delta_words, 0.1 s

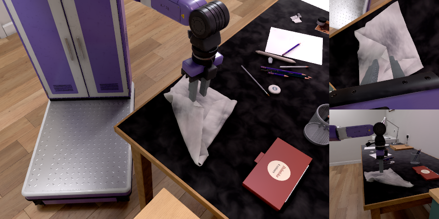R 111 627 588, 0 100 0, 84 0 55, 31. Camera 1436, 1 77 64, 100 -1 0

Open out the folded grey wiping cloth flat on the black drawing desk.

R down 1 tipaway 0 open 4
